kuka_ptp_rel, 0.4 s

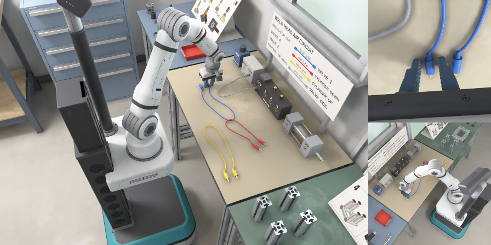R joints -29 27 114 17 36 -80, 473 275 15, -2 18 -98, -99 -10 0, 26. Torso joints 432. Base. Camera -8 -802 1059, 20 62 -76, 95 -32 -1

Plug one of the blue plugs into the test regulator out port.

GRIP(0.0)
